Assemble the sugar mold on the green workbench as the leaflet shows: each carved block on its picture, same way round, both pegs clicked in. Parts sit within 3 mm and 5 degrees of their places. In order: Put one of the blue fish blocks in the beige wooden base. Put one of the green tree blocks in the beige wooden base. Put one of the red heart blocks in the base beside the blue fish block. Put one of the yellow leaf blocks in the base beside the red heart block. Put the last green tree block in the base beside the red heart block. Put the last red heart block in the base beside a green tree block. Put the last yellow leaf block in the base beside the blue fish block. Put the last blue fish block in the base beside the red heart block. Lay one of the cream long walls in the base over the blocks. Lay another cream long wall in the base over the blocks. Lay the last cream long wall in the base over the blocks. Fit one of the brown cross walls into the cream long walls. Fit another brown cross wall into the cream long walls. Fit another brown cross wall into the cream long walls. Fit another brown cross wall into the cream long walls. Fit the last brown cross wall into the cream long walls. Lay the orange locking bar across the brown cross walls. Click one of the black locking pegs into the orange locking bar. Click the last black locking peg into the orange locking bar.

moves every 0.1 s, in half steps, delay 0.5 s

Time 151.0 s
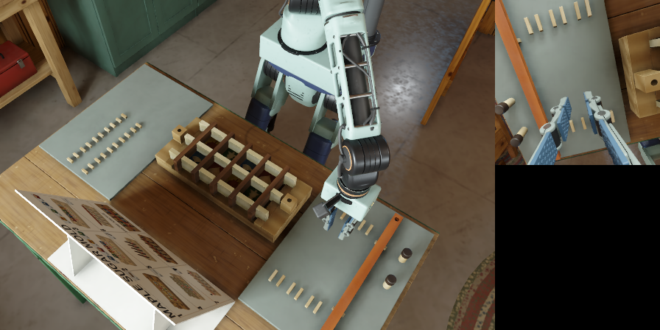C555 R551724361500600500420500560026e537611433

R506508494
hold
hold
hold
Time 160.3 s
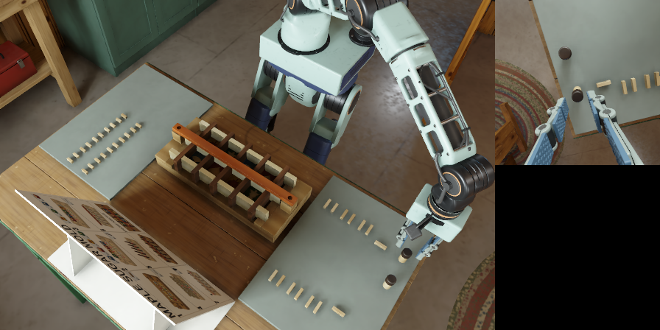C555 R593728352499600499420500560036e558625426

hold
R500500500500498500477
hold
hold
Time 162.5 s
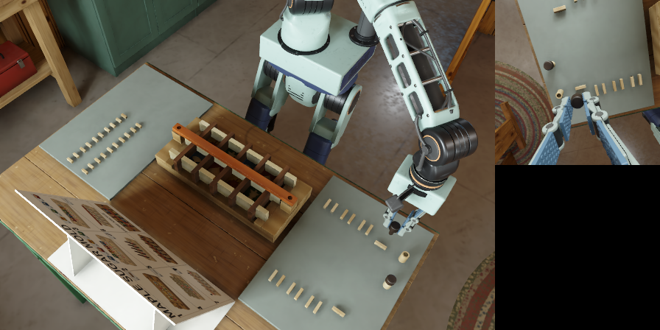C555 R578710358500600499420500559021e549609436

R403504543
R409508541
R423512536
R439516526
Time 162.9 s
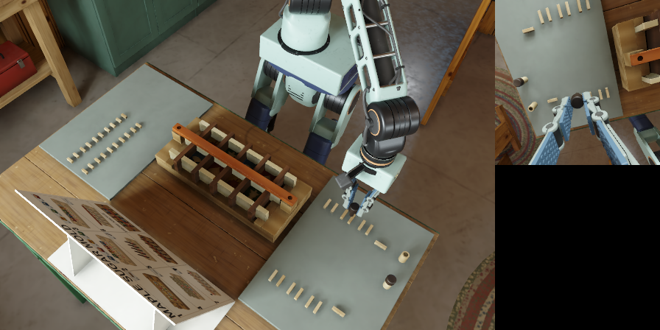C555 R557707368500600499420500560021e538599445

R459520517
R478518509
hold
hold
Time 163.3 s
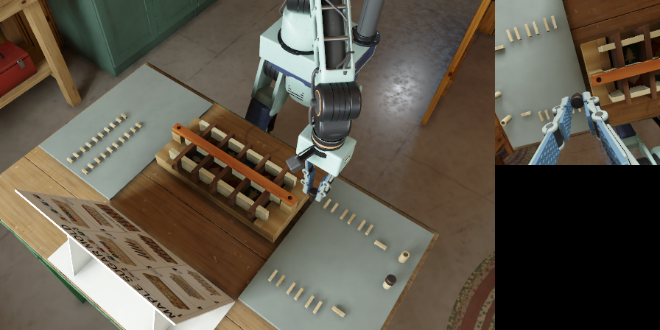C555 R535707377500600499420500560021e530594453

hold
hold
R500506500
R502514500
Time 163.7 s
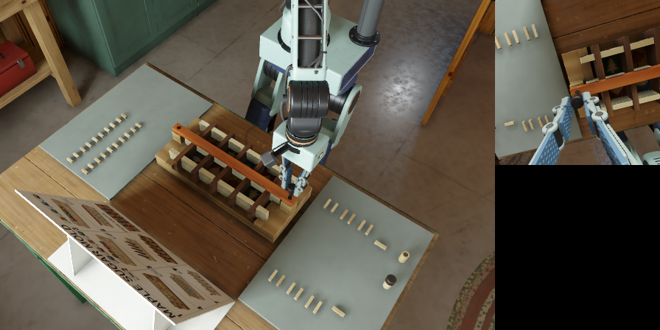C555 R526711381500600500420500560021e526593455

R502518500498500500500
R500518500
R500518500
R500520500
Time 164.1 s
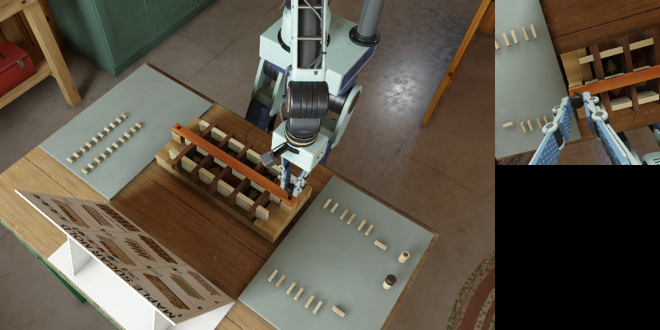C555 R525712381499600500420500560021e526593455

R500520500
R500522500
R500520500
R500522500
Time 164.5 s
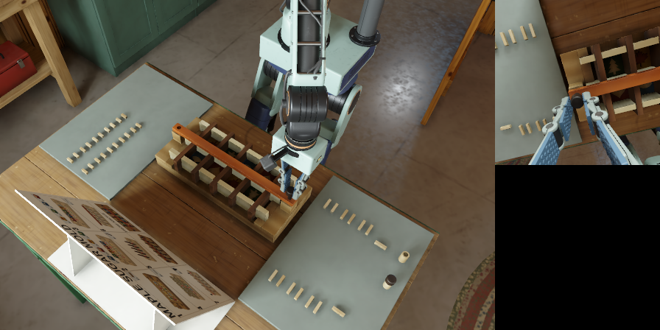C555 R526715381499600499420500560021e526594454

R500524500
R500522500
hold
hold
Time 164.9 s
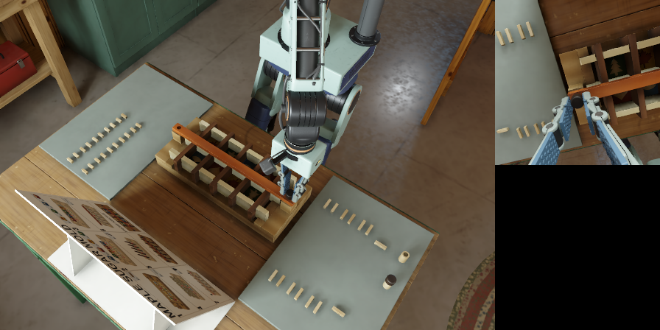C555 R526718381499600499420500560021e526595452

R500506500
R500502500
R500498500
hold
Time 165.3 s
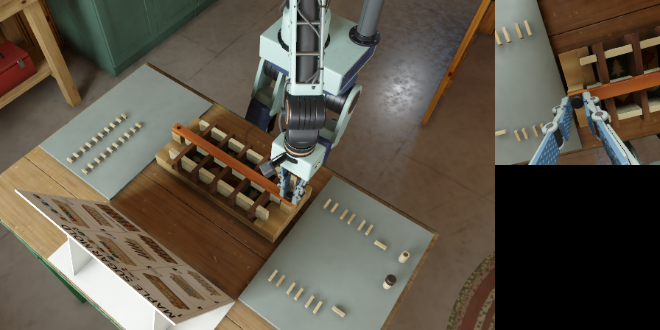C555 R526721381499600498420500560021e526596451

R500496500
hold
hold
R500500500
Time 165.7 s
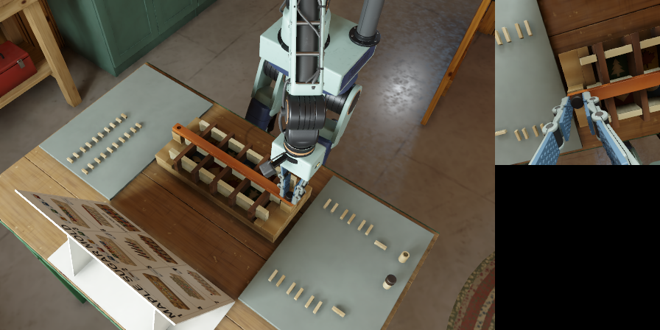C555 R526721381499600499420500560021e526596451

hold
hold
hold
R500500500500500500515
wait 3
R500496500
R500484500
R506470496
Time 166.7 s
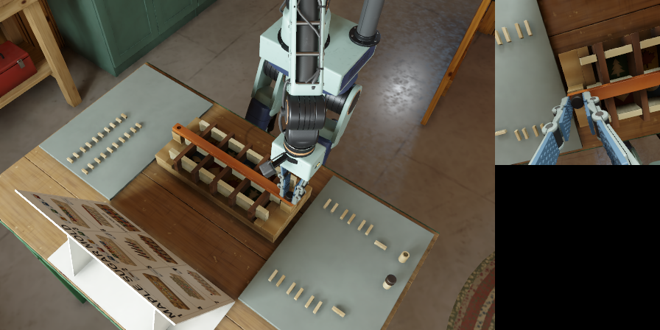C555 R526720381499600499420500560025e526596451

R516462489
R535466473
R558480452
R574494438502500500500
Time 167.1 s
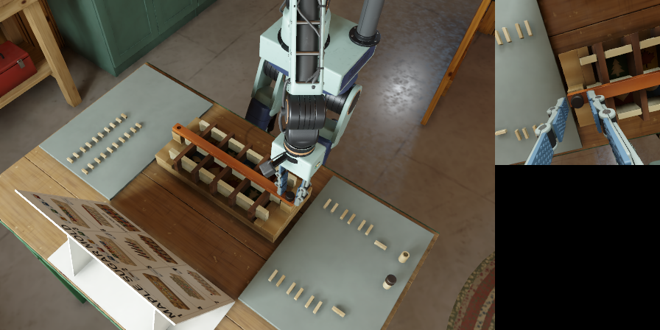C555 R526720381499600499420500560036e526596451

R580504433
R580510433
R582512433
R582516433
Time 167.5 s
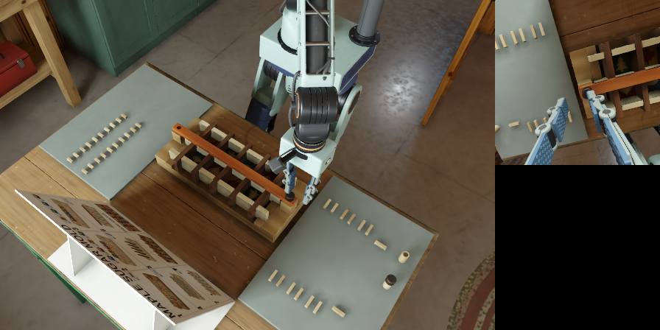C555 R531712377499600499420500560036e528595453

R582520431
R582522431
R582526433
R576528436
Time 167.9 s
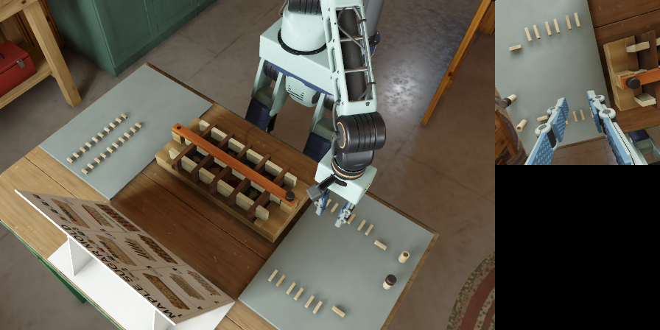C555 R549713362499600500420499560036e534603441

R564530446
R549530458
R533528471
R519522483
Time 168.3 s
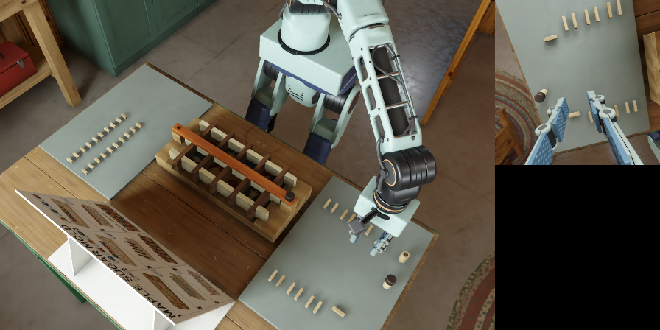C555 R567717348499600500420499560036e544616429

R506512492
hold
hold
R500498500
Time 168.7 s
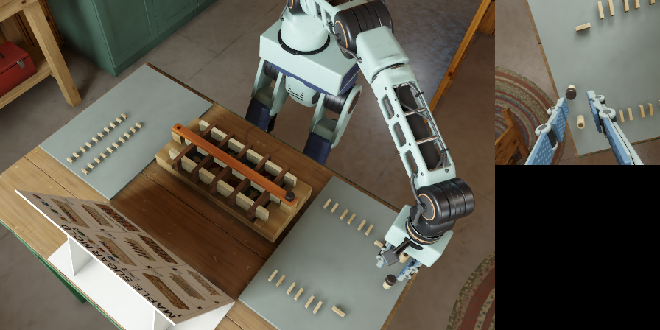C555 R580724337499600500420499560036e553634420

hold
hold
R500512500500498500500
R500524500
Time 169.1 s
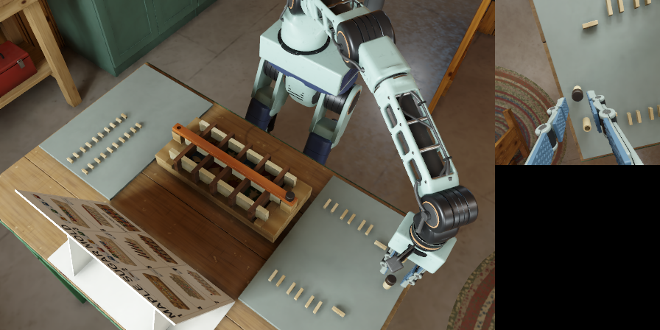C555 R581726336499600499420500560036e555639418

R500532500
R500532500
R500524500
hold
hold
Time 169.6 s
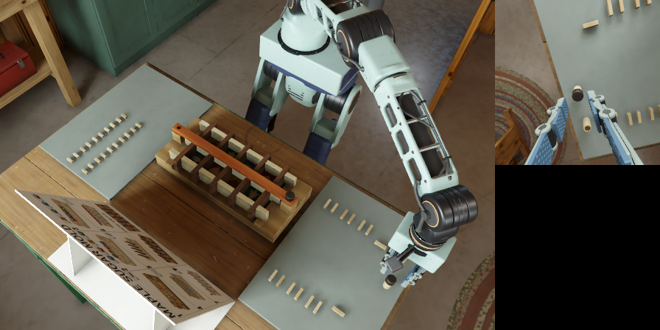C555 R581727336500600499420500560036e555639418

hold
hold
R500500500500500500477
hold
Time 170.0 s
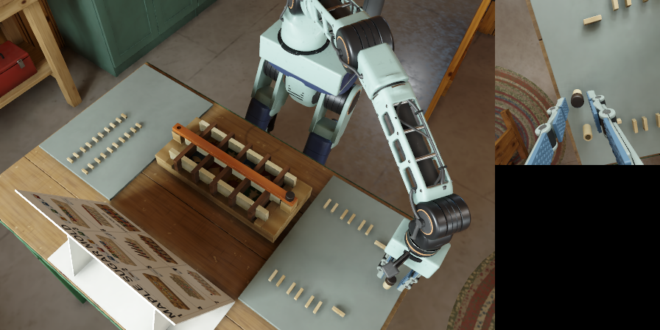C555 R581733336499600499420500560036e555642417

hold
hold
hold
hold
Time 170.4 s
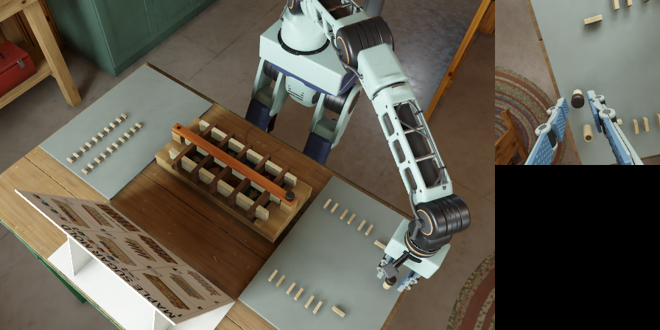C555 R581733336500600499420500560036e555642417

R500494500
R500484500
R500468500
R500450500
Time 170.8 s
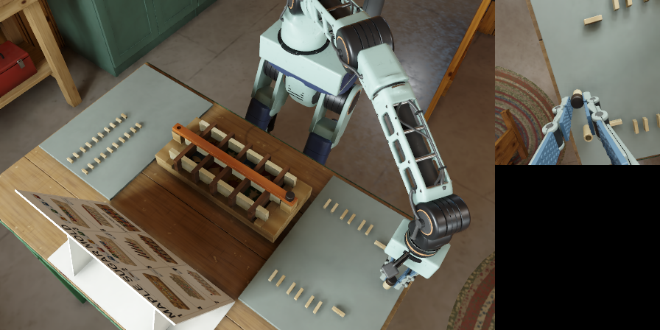C555 R581733336499600499420500560021e555642417

R494436506
R477428517
R457432533
R434450552
R420470563
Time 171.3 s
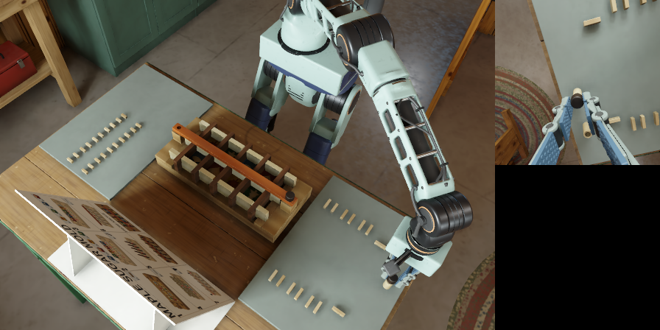C555 R581731336499600499420500560021e555640418

R414478567e440422552
R414482569
R416486569
R414488569
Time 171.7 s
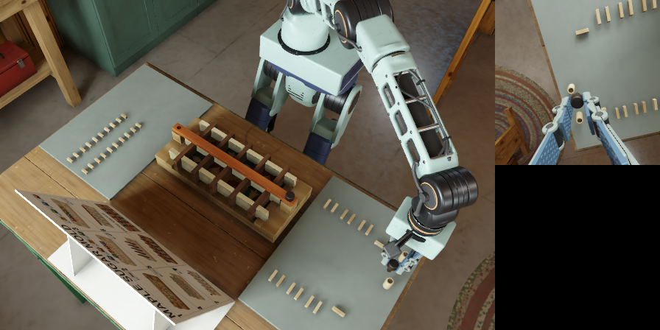C555 R578717338499600499420500559021e552628423

R414488567
R414490567
R414490567
R414492569502502500500
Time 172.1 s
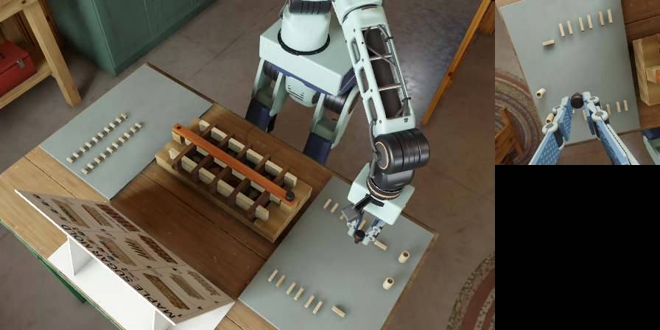C555 R561710351500600498420501559021e539609435

R414494567
R412494567502500500500
R414494567
R414496569
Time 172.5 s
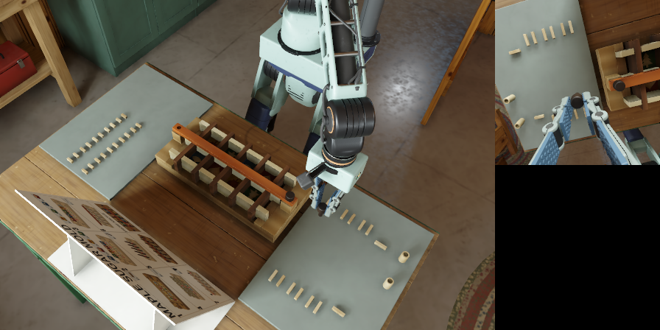C555 R539707368500600498419501559021e531598448

R414496567
R414498567
R414498567
R414500569
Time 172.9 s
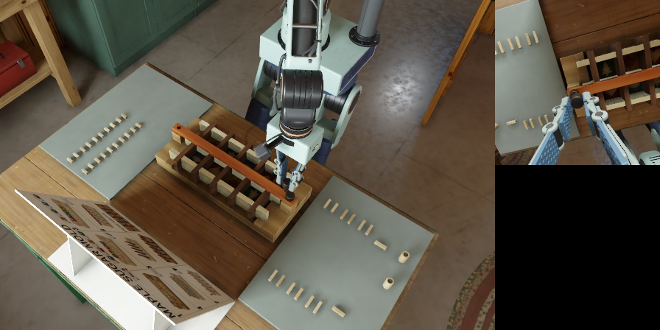C555 R520706383500600499420501560021e526591460

R416500567
R414502567
R414504565
R414506567
